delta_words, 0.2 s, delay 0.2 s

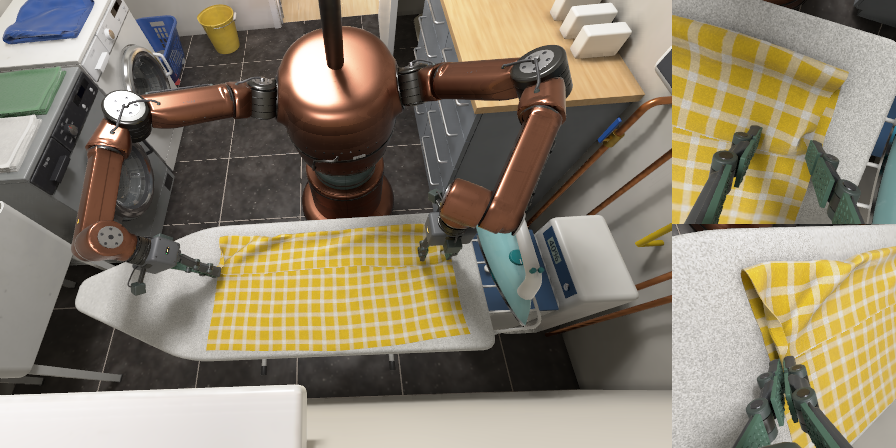R -394 815 281, 53 85 2, 85 -53 3, 2. L 203 818 317, 0 100 0, 100 0 3, 56. Camera 1730, -7 89 45, 100 7 0

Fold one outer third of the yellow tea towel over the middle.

R right 11 down 3 away 8 tipnear 1 ccw 1 tipleft 4 open 10 L up 23 near 7
